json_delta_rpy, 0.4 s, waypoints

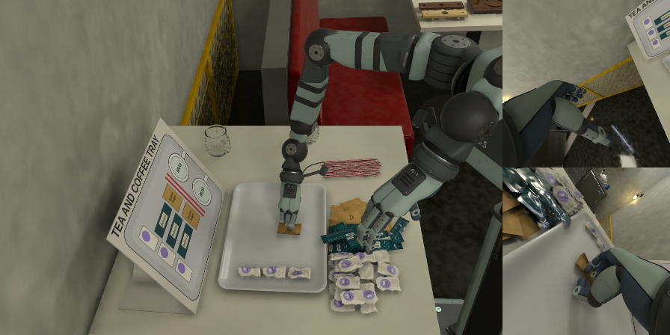R 417 -323 4, 12 8 -99, 56 81 14, 6, tips 15 26 90, 15 53 92, 5 37 62, -8 34 55. L 471 116 457, 0 0 -100, -100 0 0, 81, tips 13 10 103, 18 -89 104, 3 -89 105, -11 -90 102. Base. Camera 842 529 1065, -27 -70 -66, -91 42 -7

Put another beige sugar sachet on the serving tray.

{"right": {"position": {"x": -0.5, "y": 0.0, "z": 13.0}, "grip": 0.08, "thumb": {"thumb_x": 0.0, "thumb_y": -0.7, "thumb_z": 0.4}, "index": {"index_x": 0.0, "index_y": 1.0, "index_z": 0.2}, "middle": {"middle_x": -0.1, "middle_y": 0.1, "middle_z": 0.3}, "ring": {"ring_x": 0.0, "ring_y": -0.2, "ring_z": -0.1}}, "left": {"position": {"x": 0.1, "y": 0.1, "z": -0.1}}, "base": {"forward": -0.2, "left": 0.0, "turn_left": 0.0}}
